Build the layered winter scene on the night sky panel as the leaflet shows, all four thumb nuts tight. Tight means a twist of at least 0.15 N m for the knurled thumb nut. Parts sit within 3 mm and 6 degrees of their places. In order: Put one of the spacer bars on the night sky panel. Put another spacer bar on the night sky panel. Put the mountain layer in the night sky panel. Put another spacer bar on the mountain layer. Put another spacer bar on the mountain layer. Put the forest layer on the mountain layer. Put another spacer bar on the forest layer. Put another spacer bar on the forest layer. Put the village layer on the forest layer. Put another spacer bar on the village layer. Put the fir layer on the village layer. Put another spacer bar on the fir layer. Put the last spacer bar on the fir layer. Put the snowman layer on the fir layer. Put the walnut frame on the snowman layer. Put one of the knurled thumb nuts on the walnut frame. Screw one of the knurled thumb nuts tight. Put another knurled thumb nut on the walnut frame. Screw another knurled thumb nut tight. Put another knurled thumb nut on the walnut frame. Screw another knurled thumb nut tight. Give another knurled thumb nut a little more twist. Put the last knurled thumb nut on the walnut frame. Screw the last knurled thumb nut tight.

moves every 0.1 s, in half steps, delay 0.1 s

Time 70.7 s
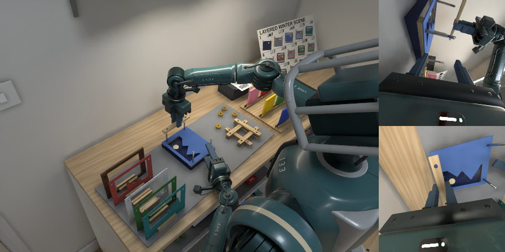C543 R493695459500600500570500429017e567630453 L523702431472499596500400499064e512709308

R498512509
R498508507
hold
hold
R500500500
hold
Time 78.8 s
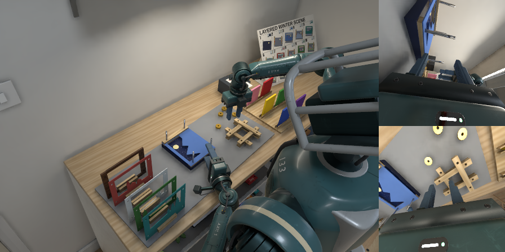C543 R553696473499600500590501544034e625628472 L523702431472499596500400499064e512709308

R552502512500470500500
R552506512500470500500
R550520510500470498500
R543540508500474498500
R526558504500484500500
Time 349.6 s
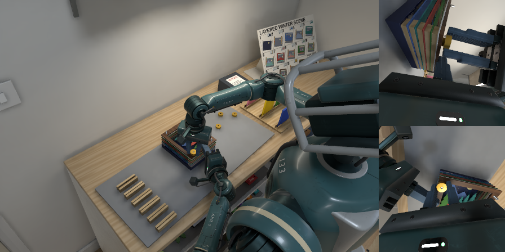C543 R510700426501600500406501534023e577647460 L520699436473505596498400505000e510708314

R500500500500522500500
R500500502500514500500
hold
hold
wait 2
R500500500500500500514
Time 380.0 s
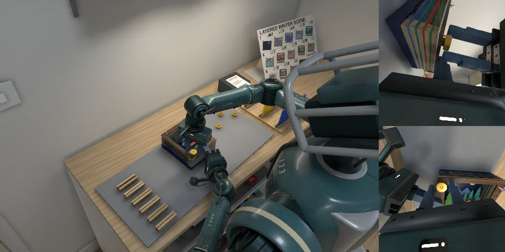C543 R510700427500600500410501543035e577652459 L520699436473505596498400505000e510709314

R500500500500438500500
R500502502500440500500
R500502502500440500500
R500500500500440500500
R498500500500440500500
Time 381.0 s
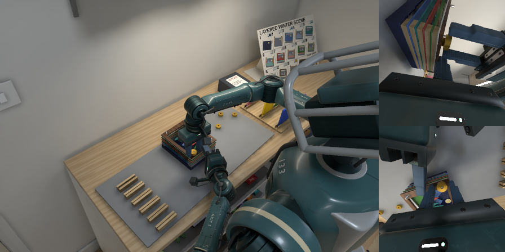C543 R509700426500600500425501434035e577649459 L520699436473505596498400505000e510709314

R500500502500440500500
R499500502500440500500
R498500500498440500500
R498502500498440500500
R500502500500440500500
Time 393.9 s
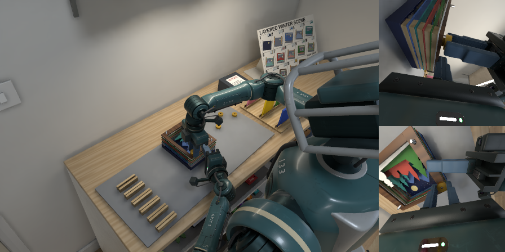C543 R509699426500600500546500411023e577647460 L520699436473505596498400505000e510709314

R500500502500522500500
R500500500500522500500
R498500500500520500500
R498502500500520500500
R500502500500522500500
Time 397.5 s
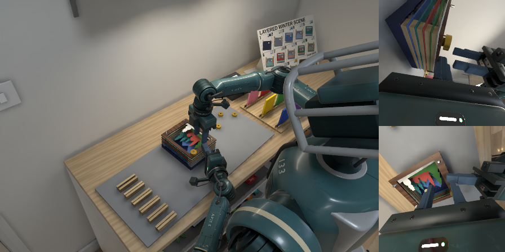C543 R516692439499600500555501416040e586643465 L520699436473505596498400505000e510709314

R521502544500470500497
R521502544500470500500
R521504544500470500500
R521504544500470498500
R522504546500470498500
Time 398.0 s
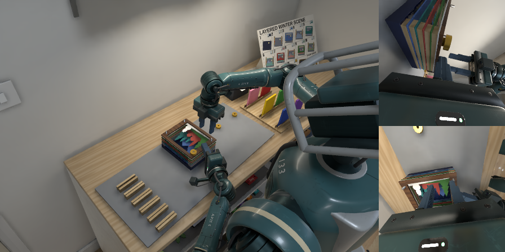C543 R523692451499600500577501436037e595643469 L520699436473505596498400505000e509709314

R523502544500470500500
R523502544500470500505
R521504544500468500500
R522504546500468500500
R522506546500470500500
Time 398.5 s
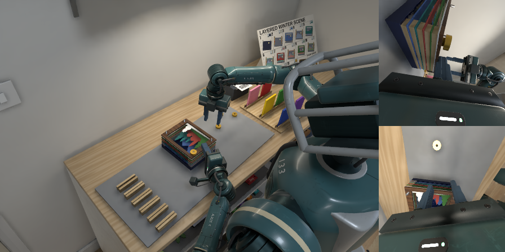C543 R529693463499600500592500462042e603643471 L520699436473505596498400505000e509709314

R524512546500470500500
R523524544502470500500
R521542542502472500500
R517556537500474500503
R517564535500476500500
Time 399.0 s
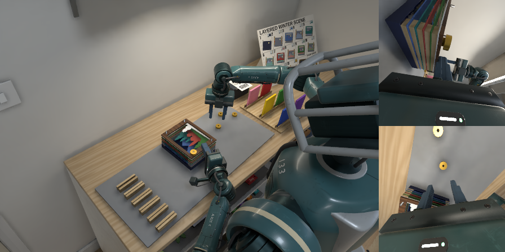C543 R535700475500600500599500489042e610645472 L520699436473505596498400505000e509709314

R516564529500480500495
R511550520500486500500
R505530513500490500500
R502518508
R501512504
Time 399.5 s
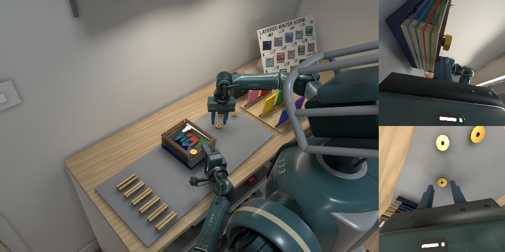C543 R539713481500600500600500504040e612650471 L520699436473505596498400505000e509709314

R501506504
hold
hold
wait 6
R500506500
R500514500
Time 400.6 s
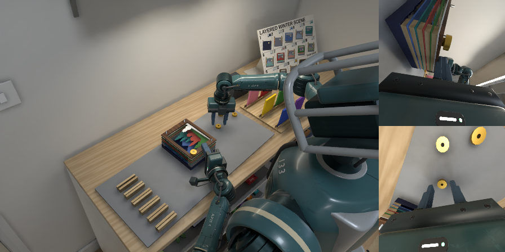C543 R539714482500600500600500504040e612650471 L520699436473505596498400505000e509709314

R500520500
R500522500500498500500
R500518500
R500512500
R498508500
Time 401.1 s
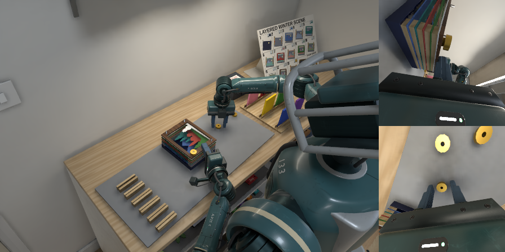C543 R539718482500600500600500505040e612652471 L520699436473505596498400505000e509709314

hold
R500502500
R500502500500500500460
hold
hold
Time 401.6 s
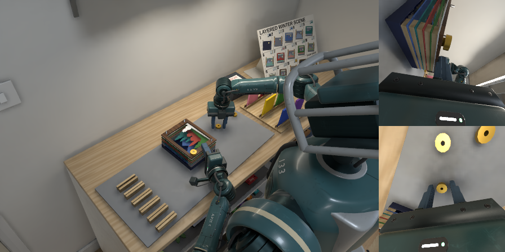C543 R539719481500600500600500505034e612653471 L520699436473505596498400505000e509709314

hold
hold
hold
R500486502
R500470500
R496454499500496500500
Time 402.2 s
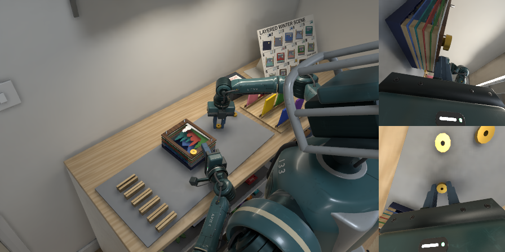C543 R539718482500600500600500505023e612652471 L520699436473505596498400505000e509709314

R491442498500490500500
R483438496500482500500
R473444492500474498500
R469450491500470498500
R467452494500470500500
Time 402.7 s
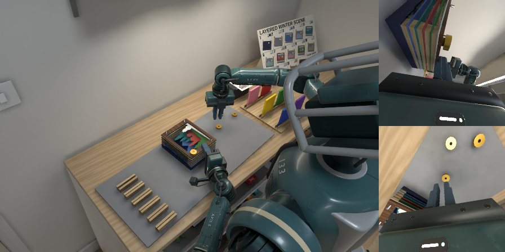C543 R535703480500600500598500518007e609646472 L520699436473505596498400505000e509709314

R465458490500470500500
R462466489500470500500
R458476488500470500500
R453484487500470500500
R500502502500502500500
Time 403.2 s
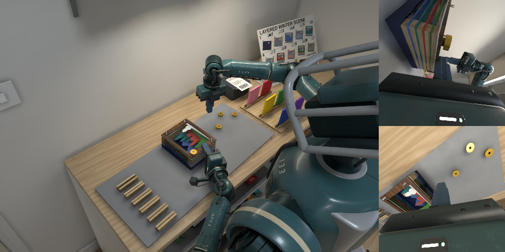C543 R525692477500600500589500546000e599642470 L520699436473505596498400505000e510709314

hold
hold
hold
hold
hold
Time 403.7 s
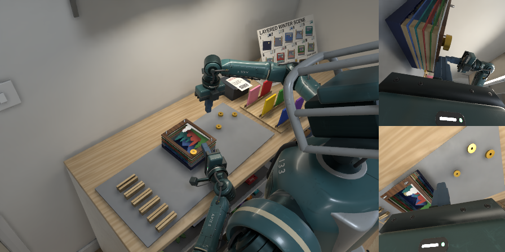C543 R525692477500600500589500545000e600642470 L520699436473505596498400505000e510709314

hold
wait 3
R502502501500500500540
R511508503500504500500
R520518505500510500500
R532528511500518500500
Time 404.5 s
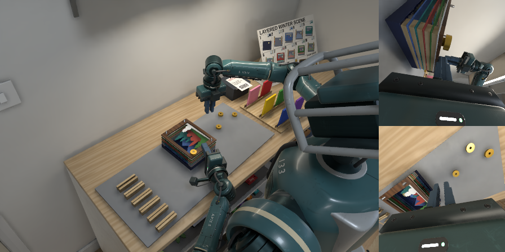C543 R527694478500600500590500543016e601642470 L520699436473505596498400505000e510709314

R540536513500522500500
R542544512498522500500
R537550509498520500500
R526556506500516500500
R516554504500510500500
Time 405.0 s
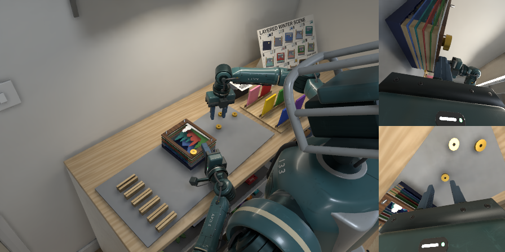C543 R537705481499600500597501525040e611647472 L520699436473505596498400505000e509709314

R509542504
R505526503500502500500
R502516501
R500510502
R500506502
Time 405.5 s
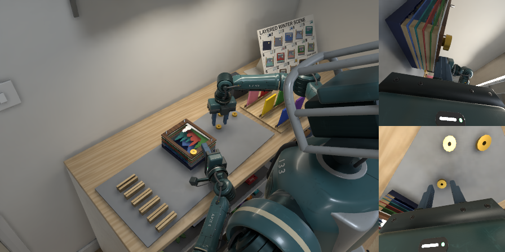C543 R539714481499600500598501521040e613651471 L520699436473505596498400505000e510709314

hold
hold
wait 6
R500506500
R500512498500498498500
R500518498500496498500
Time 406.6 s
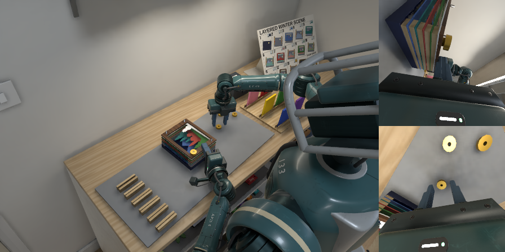C543 R539715481499600500598501522040e613651471 L520699436473505596498400505000e510709314

R498522499500494500500
R498518499
R500512500500496500500
R500508500
hold
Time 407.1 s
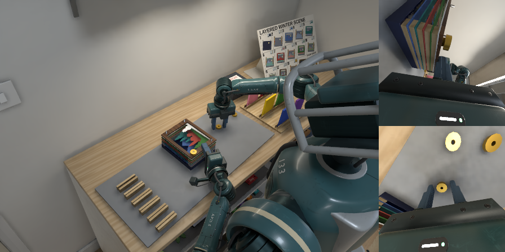C543 R539719481500600500597500526040e612653471 L520699436473505596498400505000e510709314

R498502500
R498502500500500500460
hold
hold
hold
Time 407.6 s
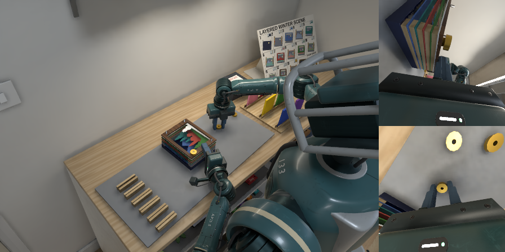C543 R539719481500600500597500526024e612653471 L520699436473505596498400505000e510709314

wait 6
R500500502
hold
hold
R498498500
R498494500
R500488500
R500482500
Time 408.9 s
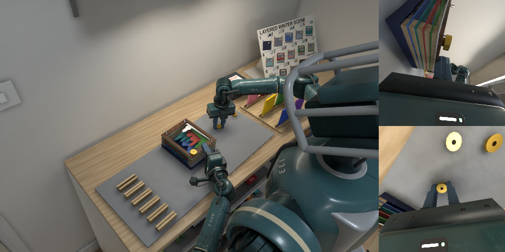C543 R539719481500600500597500526023e612653471 L520699436473505596498400505000e510709314

R500474502
R498466500
R491454498500496500500
R485444498500490500500
R478444493500484498500
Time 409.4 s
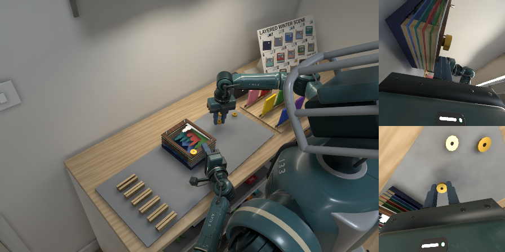C543 R538710480500600500596500527023e612649472 L520699436473505596498400505000e510709314

R471448491500480498500
R465450490500478500500
R461454491500476500500
R452462489500472500500
R445474487500472500500
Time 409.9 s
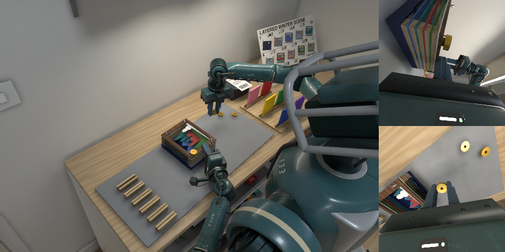C543 R530695478500600500589500545023e604644471 L520699436473505596498400505000e510709314

R443486485500472500500
R439494486500472502500
R439500486500472502500
R440504484500474500500
R440508484500474500500
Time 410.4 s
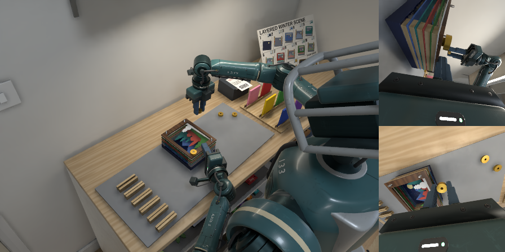C543 R514691474500600500574500567023e588641466 L520699436472505596498400505000e510709314

R443512487500476500500
R461516491500482502500
R480520495500490502500
R491518498
R494514500
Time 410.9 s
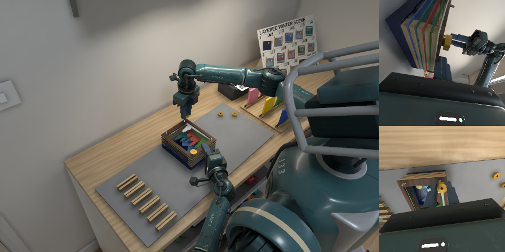C543 R502695471500600500560501580023e576642460 L520699436472505596498400505000e510709314

hold
hold
hold
R498500500
hold
hold
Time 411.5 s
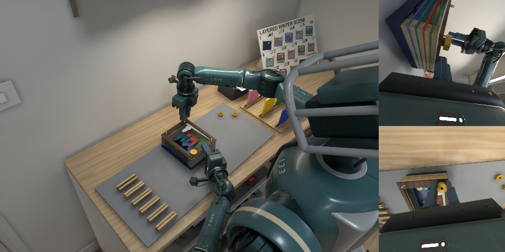C543 R501696471500600499560501580023e575643459 L520699436472505596498400505000e510709314

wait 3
R498502500
R498502499
R498502499
R498504500
hold
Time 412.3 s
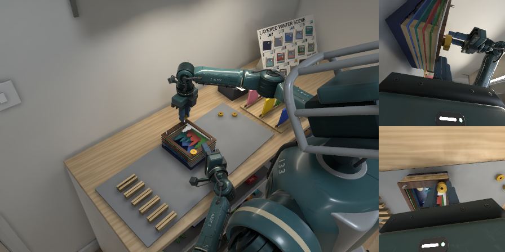C543 R501697470500600499560501580023e575643459 L520699436473505596498400505000e510709314

R500504500
R500504500
R500504500
R500506500
R500506500
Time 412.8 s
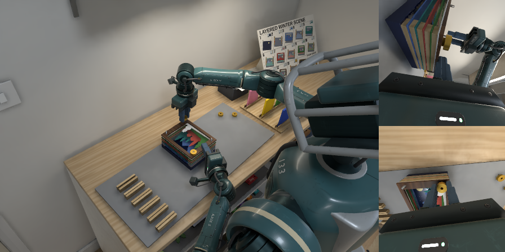C543 R501698470500600499560501580023e575644459 L520699436473505596498400505000e510709314

R499506502
R499506502
R500506500
R500506500
hold
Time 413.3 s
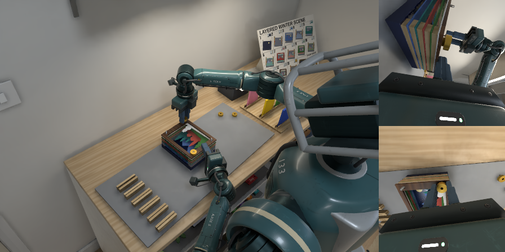C543 R501699470500600499560501580023e575644459 L520699436473505596498400505000e510709314

R498504500
R498504500
hold
hold
R500500500
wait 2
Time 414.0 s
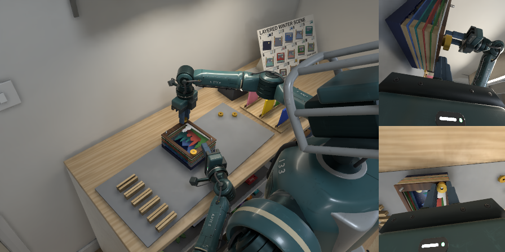C543 R501700470500600500560501580023e575645459 L520699436473505596498400505000e510709314

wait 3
R500502500
R500504500
hold
R500506500500502500500
R500506500500530500500
R500506500500568498500
R500504500500588498500
R500504500500592500500
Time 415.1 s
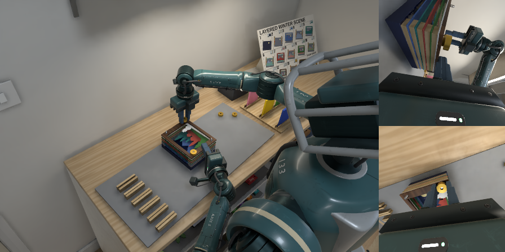C543 R501700470500600500583500556022e575645459 L520699436473505596498400505000e510709314

R500504500500592500500
R500504500498592500500
R500504500498594500500
R500504500500594500500
R500504500500592500500
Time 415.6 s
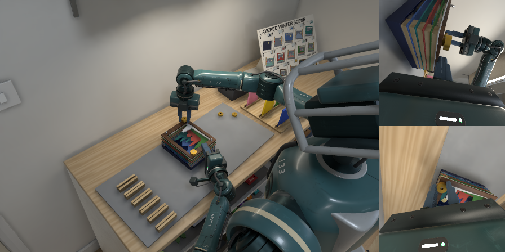C543 R501700470499600500596501472022e575645459 L520699436473505596498400505000e510709314

R498502500500592500500
R498504500500594500500
R498504500500592500500
R500502500500592500500
R500502500500592500500
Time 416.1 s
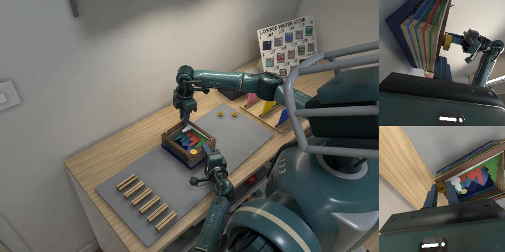C543 R500700470500600501540501408022e575646458 L520699436473505596498400505000e510709314

R498504500500592500500
R498504500500592500500
R498502500500590500500
R498504500500592500500
R498504500500592500500
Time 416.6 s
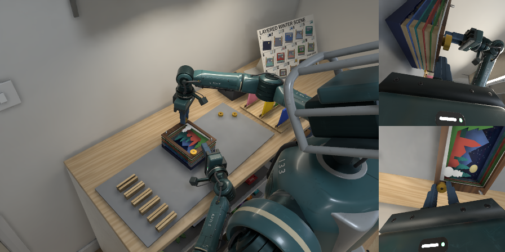C543 R500700470500600501455501411022e575647458 L520699436473505596498400505000e510709314

R498502500500590500500
R498502500500590500500
R498504500500590500500
R498504500500592500500
R498502500500592500500
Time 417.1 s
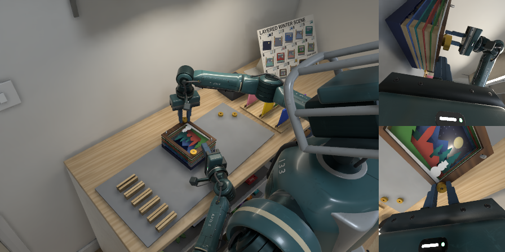C543 R500700471501600500403501477022e574648458 L520699436473505596498400505000e510709314

R498502500500592500500
R500502500500592500500
R500504500500590500500
R500504500500590500500
R498502500500592500500
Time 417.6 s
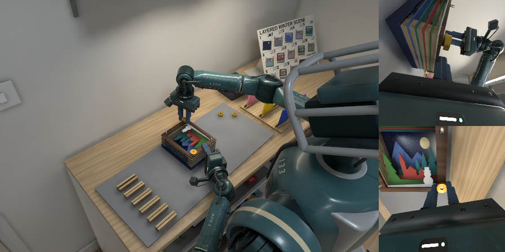C543 R501700471500600500420500560022e575649458 L520699436473505596498400505000e510709314

R498502500500586500500
R500502500500556500500
R500502500500522500500
hold
hold
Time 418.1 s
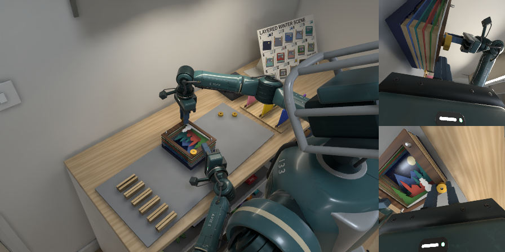C543 R501700471500600500461500592022e575649458 L520699436473505596498400505000e510709314

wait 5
R500504500500498500515
R500504500500498500510
R499500502500500500500
hold
R498500500500498500500
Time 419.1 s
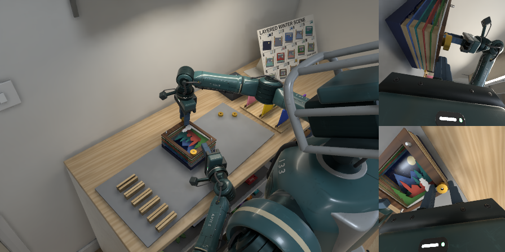C543 R501700471500600500460501592032e575650458 L520699436473505596498400505000e510709314

R500502500500464500500
R500500502500422500500
R500500502500400500500
R499502502500396500500
R498502500500396500500
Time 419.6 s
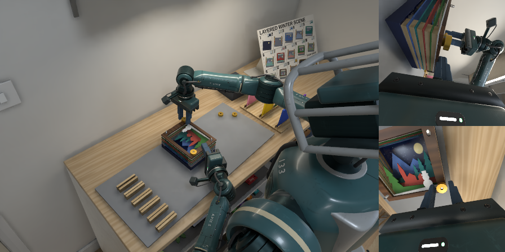C543 R501700471501600500421500562032e575649458 L520699436473505596498400505000e510709314

R500500500500394500500
R500500500500394500500
R500500502500396500500
R498502500500394500500
R498502500500394500500
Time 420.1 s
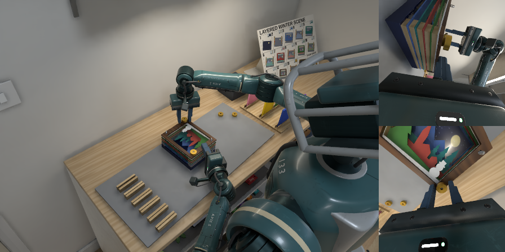C543 R500700471500600500406501467032e575647458 L520699436473505596498400505000e510709314

R500500500500394500500
R500500502500396500500
R500502502500396500500
R500502500500394500500
R500502500500394500500
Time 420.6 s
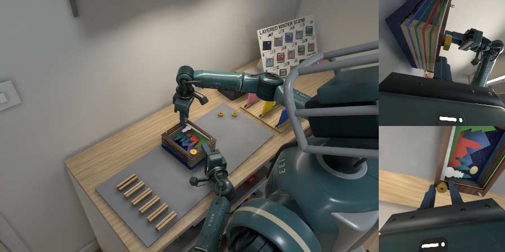C543 R500700470500600501477501403032e575646458 L520699436473505596498400505000e510709314

R498500500500394500500
R498500500500396500500
R498500500500396500500
R500502500500396500500
R500502502500396498500
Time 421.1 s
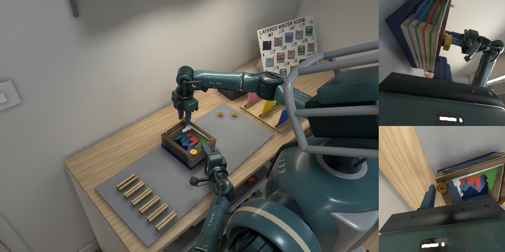C543 R500700470499600501571501429032e575645459 L520699436473505596498400505000e510709314

R500500502500394498500
R498500500500394500500
R498502500500394500500
R500502500500394500500
R500500500500396500500
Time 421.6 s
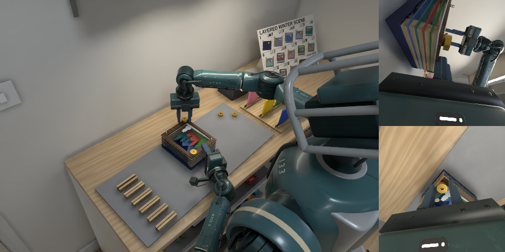C543 R501700470499600500598500522032e575644459 L520699436473505596498400505000e510709314

R500500500500398498500
R500502500500432498500
R498502500500474500500
hold
hold
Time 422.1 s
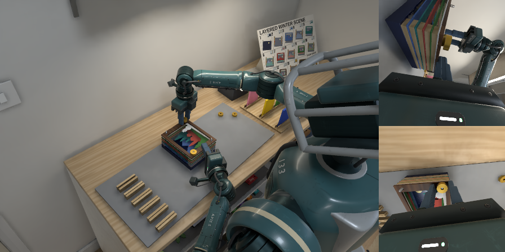C543 R501700470500600500559500580032e575644459 L520699436473505596498400505000e510709314

R500500500500500500490
hold
hold
hold
R498502500498500500497
hold
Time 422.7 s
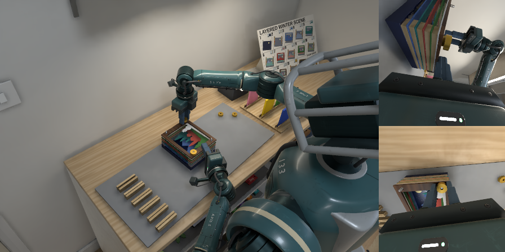C543 R501700470500600500559500580024e575644459 L520699436473505596498400505000e510709314

R498502500500500500500
hold
hold
R498502500500544500500
R500502500500590500500
R500502500500606500500
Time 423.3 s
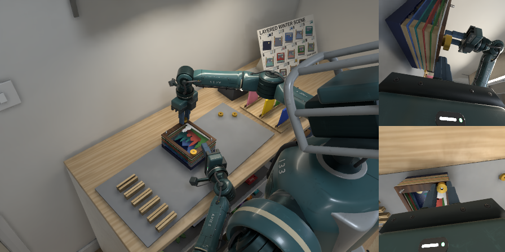C543 R501700470500600500569500572024e575644459 L520699436473505596498400505000e510709314

R500502500500606500500
R498502500500606500500
R498502500500606500500
R498502500500604500500
R498502500500604500500
